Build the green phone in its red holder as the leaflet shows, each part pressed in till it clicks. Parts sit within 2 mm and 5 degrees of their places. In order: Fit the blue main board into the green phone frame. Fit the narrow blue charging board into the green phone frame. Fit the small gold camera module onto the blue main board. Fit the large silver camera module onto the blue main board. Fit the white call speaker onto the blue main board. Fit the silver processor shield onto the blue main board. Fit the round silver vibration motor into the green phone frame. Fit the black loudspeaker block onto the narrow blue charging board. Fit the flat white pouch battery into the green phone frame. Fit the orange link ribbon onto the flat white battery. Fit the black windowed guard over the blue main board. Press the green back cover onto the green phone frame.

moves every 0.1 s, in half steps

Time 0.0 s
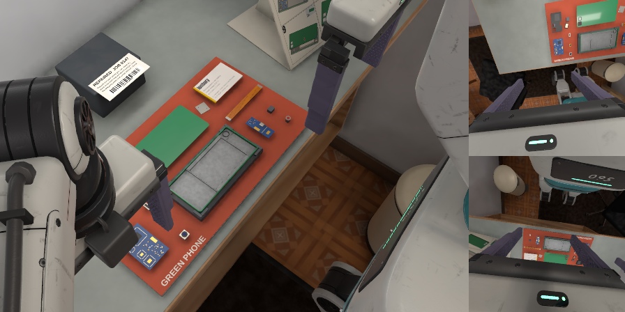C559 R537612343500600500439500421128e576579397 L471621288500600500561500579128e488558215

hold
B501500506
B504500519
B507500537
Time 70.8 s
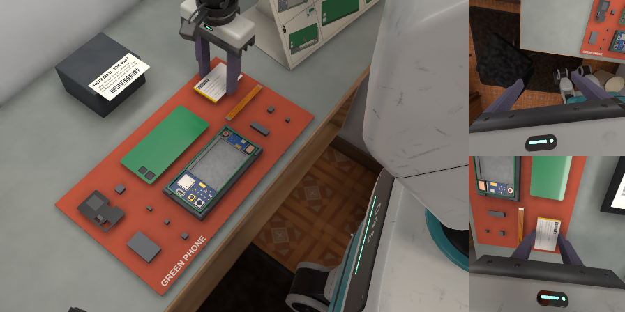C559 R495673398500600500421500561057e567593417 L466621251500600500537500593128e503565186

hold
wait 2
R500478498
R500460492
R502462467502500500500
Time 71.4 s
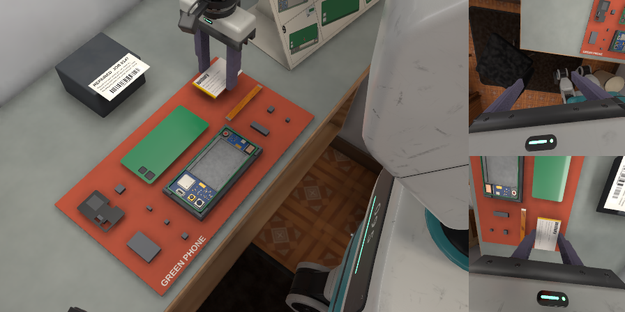C559 R495668397499600500421500561057e567592417 L466621251500600500537500593128e503565186

R503478439e482474486
R501492417
R502502402
R502508396
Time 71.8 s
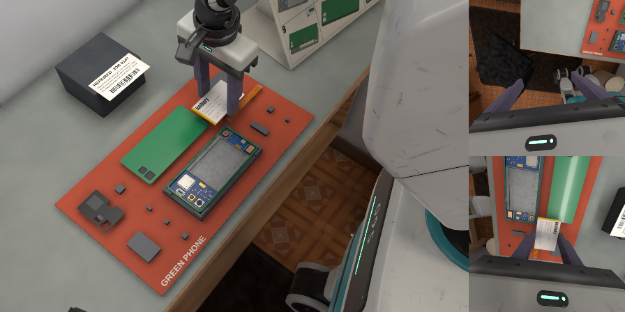C559 R495667378500600501421499561057e561587414 L466621251500600500537500593128e503565186

R502508394
R502506396e448476466
R502506402e449476463
R501504425e460486471
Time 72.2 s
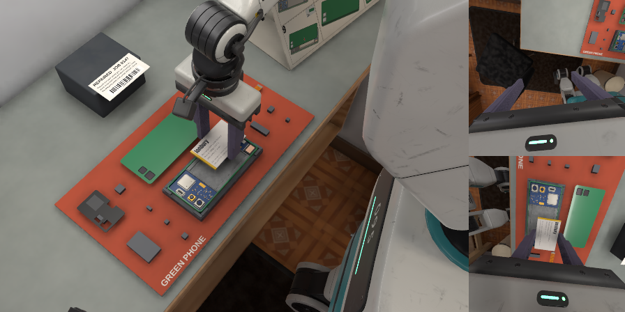C559 R496668358500600501421499561057e550582406 L466621251500600500537500593128e503565186

R502504450e475494482
R501502473498502500500e487496489
R500500485
hold
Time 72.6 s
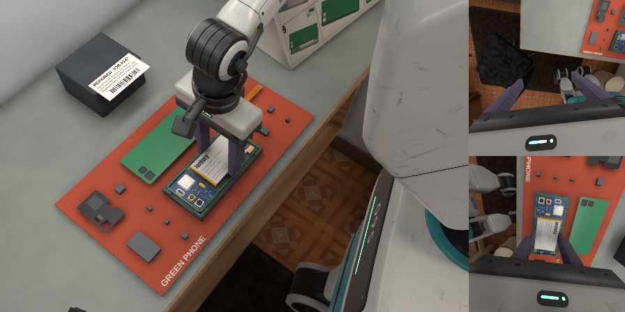C559 R496668350500600501421499562057e546581403 L466621251500600500537500593128e503565186

hold
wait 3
R498504500
R498510500498498499500
R498510500
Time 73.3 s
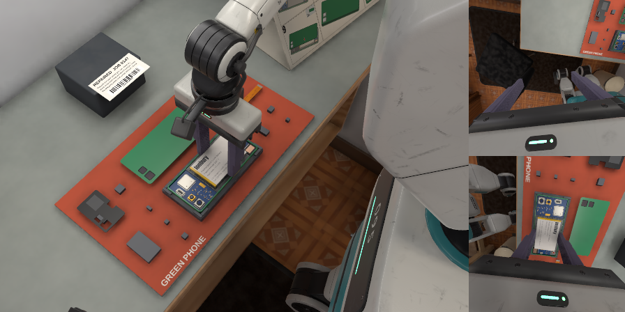C559 R496669350500600500421500561057e545582403 L466621251500600500537500593128e503565186

R498504500500500500514
R500502500500500502506
R500500500
R500500500500500500500
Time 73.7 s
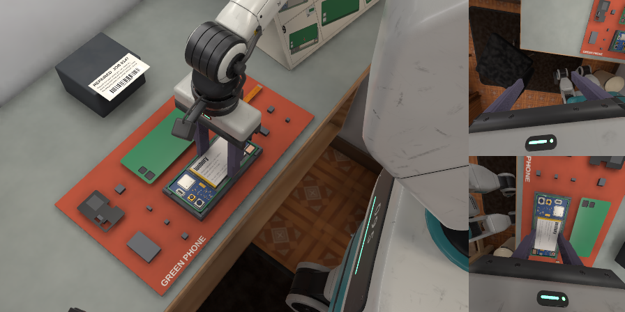C559 R496670351500600500421500561057e546582404 L466621251500600500537500593128e503565186

hold
R500500500
hold
R500498500
R500496500500500500460
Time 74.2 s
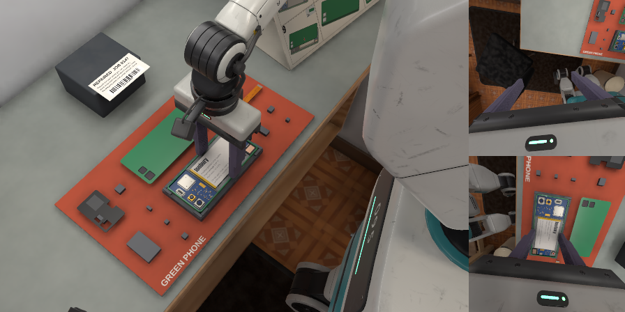C559 R496670351500600500421500561053e545582403 L466621251500600500537500593128e503565186

R500496500500500500460
R500498500500500500460
R500500500500500500477
hold
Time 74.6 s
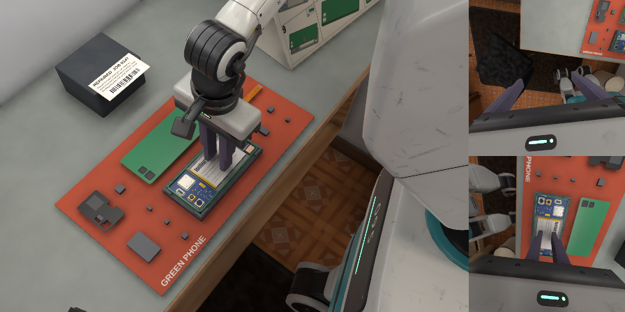C559 R496670351500600500421500561023e546582403 L466621251500600500537500593128e503565186

hold
hold
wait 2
R500502500
R500504500
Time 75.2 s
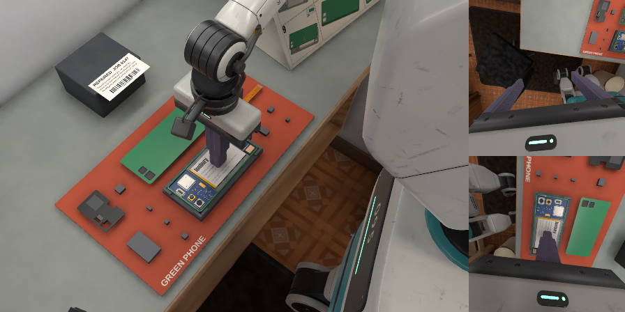C559 R496670351500600500421500561000e545582403 L466621251500600500537500593128e503565186

R500508500
R500510500
R500508500
hold
hold
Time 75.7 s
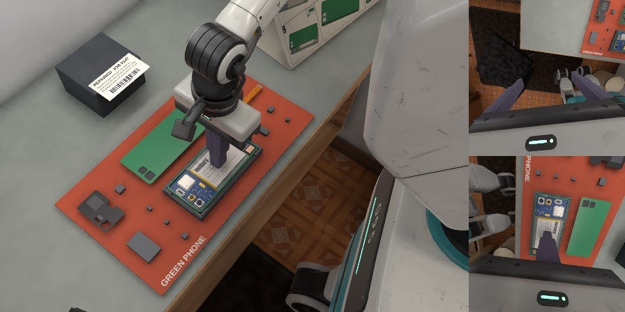C559 R496670351500600500421500561000e545583403 L466621251500600500537500593128e503565186

R500494500
R501480504
R504474515
R510480532500500500520
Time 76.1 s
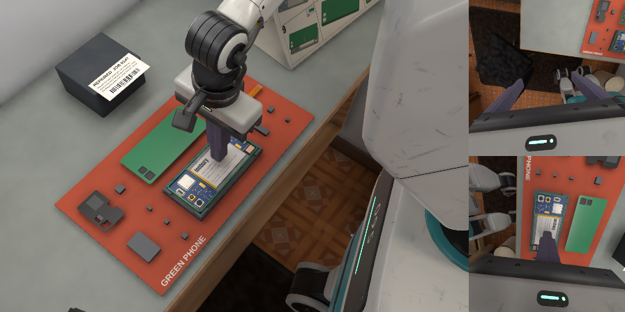C559 R496667353500600500421500561000e547582404 L466622251500600500537500593128e503565186

R519492557
R528502575e561514538
R530508585e567518536
R529508588
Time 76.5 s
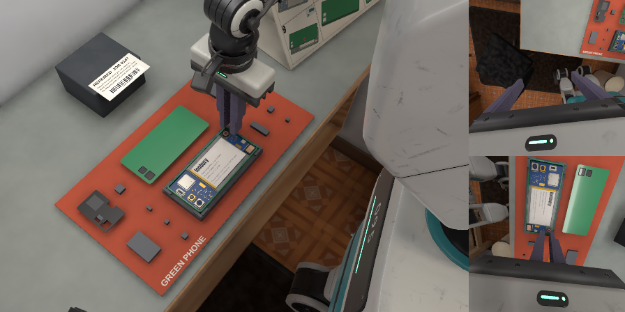C559 R501667367500600499421500561012e560585412 L466621251500600500537500593128e503565186

R530508583
R526506578
R519504559
R512502538
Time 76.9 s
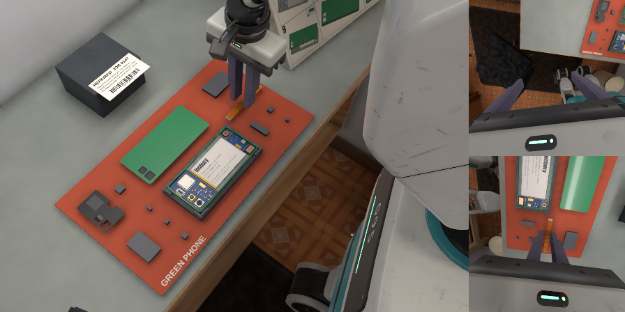C559 R507668384500600499420501561020e573591418 L466621251500600500537500593128e503565186

R507502521
R503502512
R501500504
hold
hold
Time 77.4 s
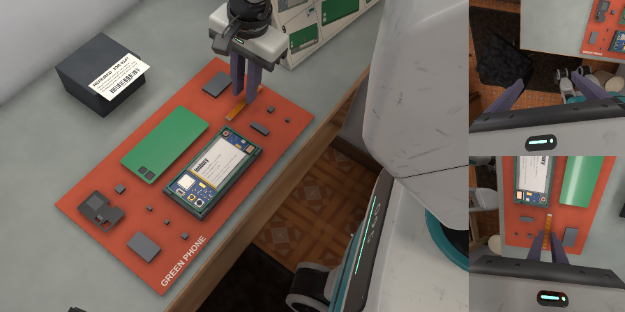C559 R508669386500600500421500561020e575592419 L466621251500600500537500593128e503565186

hold
hold
R500512500
R500522500500502500500
R500524500e498500500
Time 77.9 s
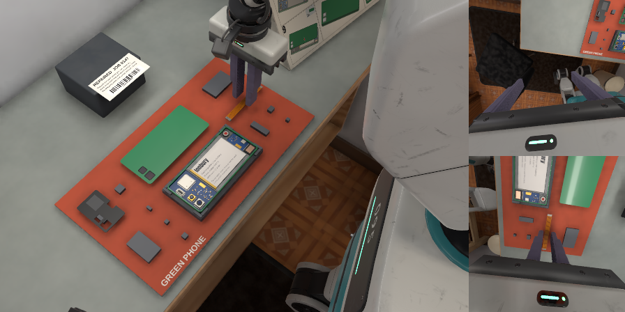C559 R508671386500600500421500561020e575593419 L466621251500600500537500593128e503565186

R502518500
R502510500
hold
hold
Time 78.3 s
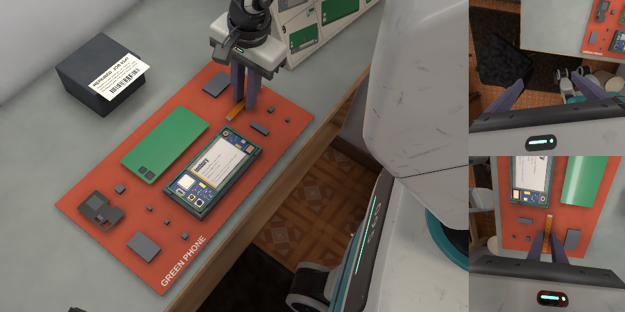C559 R508673386500600500421500561020e574593419 L466621251500600500537500593128e503565186

R500500500500500500488
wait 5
R500500500500500500496
hold
hold
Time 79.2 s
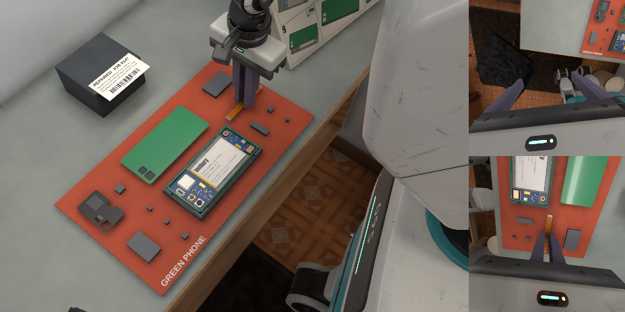C559 R508673386500600500421500561011e574593419 L466621251500600500537500593128e503565186

R500478498
R498460492
R490462468
R480478439
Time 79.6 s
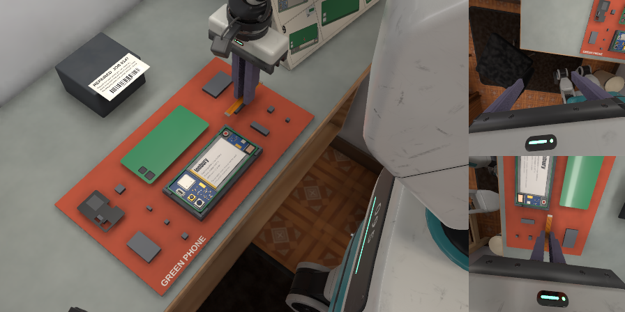C559 R507667383500600500421500561011e573591418 L466621251500600500537500593128e503565186

R474494414e435466473
R470506400500500502500e423466464
R469508396e417472457
R470508400e420478454
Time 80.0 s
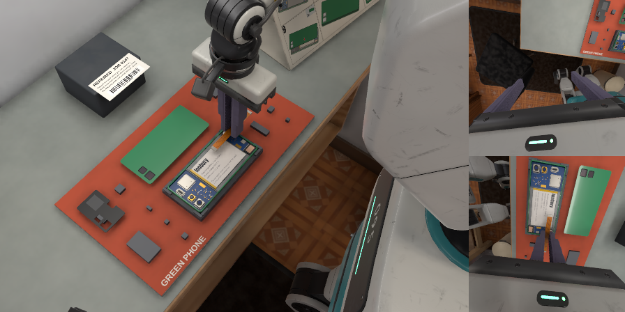C559 R502667366500600501421499561011e556583410 L466621251500600500537500593128e503565186

R476508422
R484504446
R491502471
R495502487
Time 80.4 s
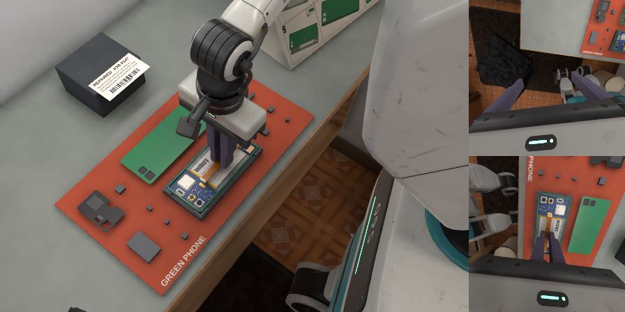C559 R497668350500600501421499561011e546581403 L466621251500600500537500593128e503565186

hold
hold
hold
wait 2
R500504500500498498500
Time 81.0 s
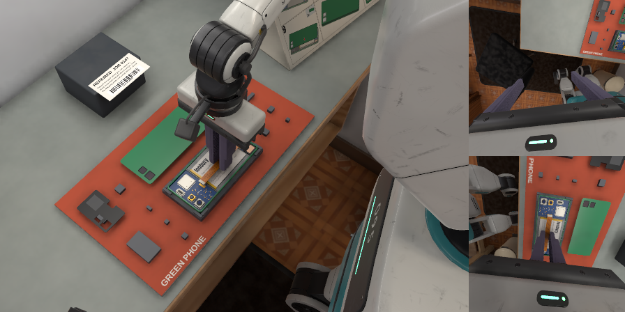C559 R497669350499600500421499561011e546581403 L466621251500600500537500593128e503565186

R502508501
R502508501
R500506502500500500515
R500502500500500500506
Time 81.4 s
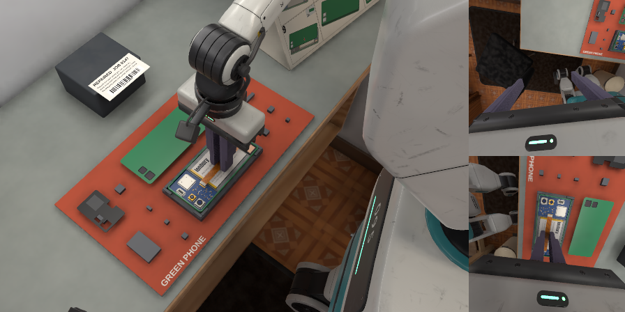C559 R497670350500600500421500561011e546582403 L466621251500600500537500593128e503565186

hold
hold
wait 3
R500498500
R500496500500500500483
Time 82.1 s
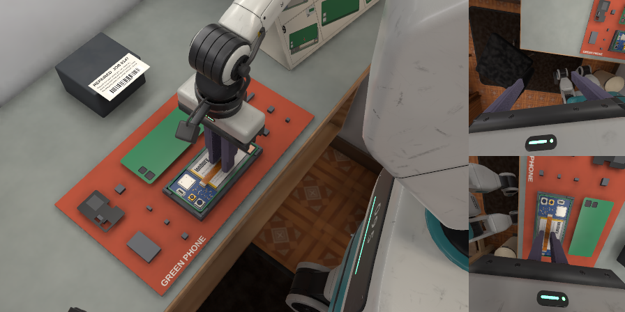C559 R497670350500600500421500561017e546582403 L466621251500600500537500593128e503565186

R500496500
hold
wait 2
R498500500
R498502499
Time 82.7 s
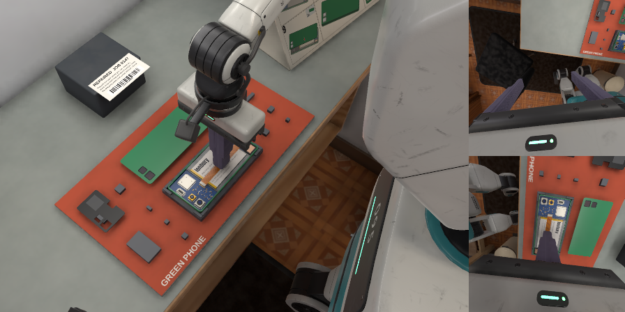C559 R497669350500600500421500561000e546582403 L466621251500600500537500593128e503565186

R500508498
R500510498
R500508500
hold
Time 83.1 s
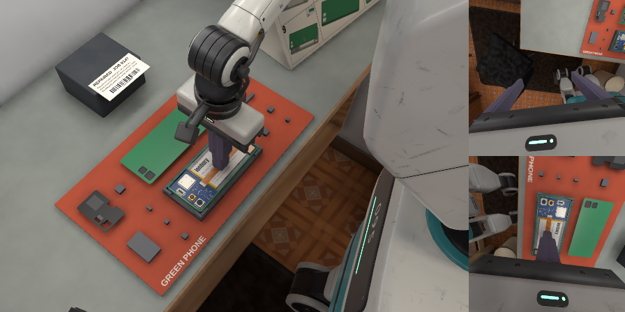C559 R497670349500600500421500561000e545582403 L466621251500600500537500593128e503565186

hold
R500492500
R498480499
R482474492
R463480483500500500540
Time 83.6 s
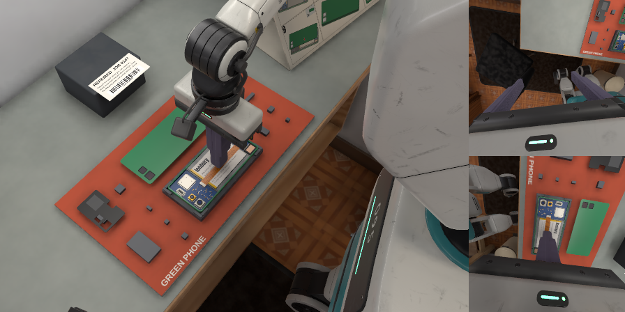C559 R495667349500600500421500561000e545581402 L466621251500600500537500593128e503565186

R437492471500500500540
R416502464500500500540e435504447
R407506460500500500540e430508437
R405506460500502500540
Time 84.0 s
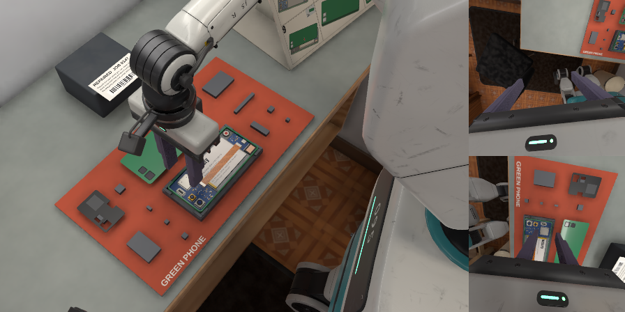C559 R479666342501600500421501561052e532582391 L466621251500600500537500593128e503565186

R405506460500502502527
R405506460
R407506460
R412506463
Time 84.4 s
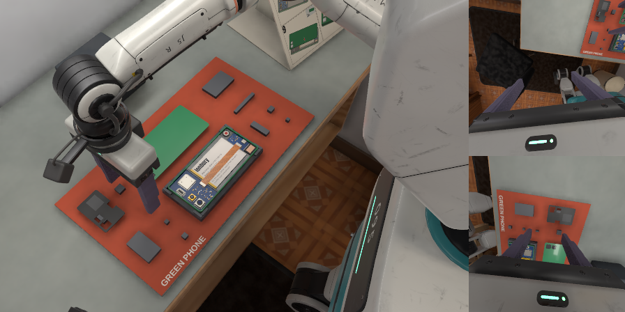C559 R459668333502600500421501562079e518588375 L466621251500600500537500593128e503565186

R430504470499502502500
R454504481
R475502492
R486500495
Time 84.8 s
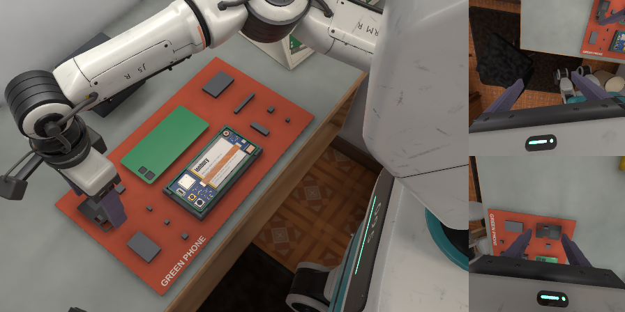C559 R448668328501600500422501562079e513594364 L466621251500600500537500593128e503565186

hold
hold
hold
hold
hold
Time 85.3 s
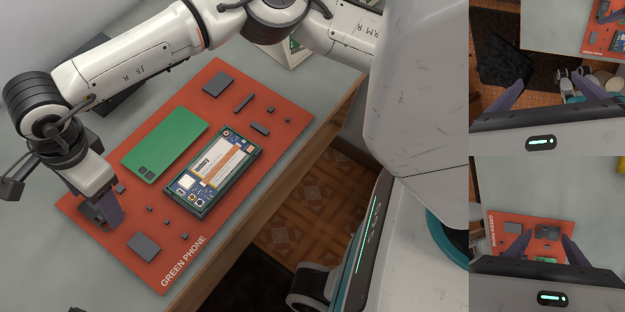C559 R447668328501600500422501562079e512594364 L466621251500600500537500593128e503565186

R498512500
R499524502500498502500
R500526502
R500518502
